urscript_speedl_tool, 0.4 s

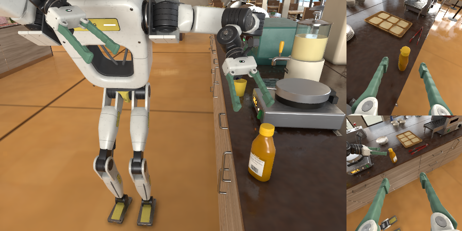R -202 147 669, 71 61 -36, -46 0 -89, 93. L 236 310 657, 19 61 -77, -97 0 -24, 94. Camera 515, -1 47 88, 100 2 0

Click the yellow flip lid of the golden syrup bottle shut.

halt
